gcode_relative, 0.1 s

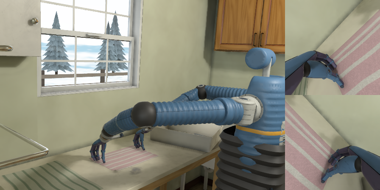R 733 191 22, -4 0 -100, 100 0 -4, 44, tips 15 12 144, 23 71 142, 6 71 142, -11 72 137. L 740 545 23, -5 0 -100, -100 0 5, 45, tips 15 -12 144, 23 -71 142, 6 -71 142, -11 -72 137. Camera -521 1585 703, 66 -73 -16, -73 -68 5

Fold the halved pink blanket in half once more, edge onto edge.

T1 G91 G1 X0.0 Y-0.3 Z0.0 A0.0 B0.0 C0.0 S44.2
T2 G91 G1 X0.2 Y0.1 Z-1.2 A0.0 B0.0 C0.0 S44.8
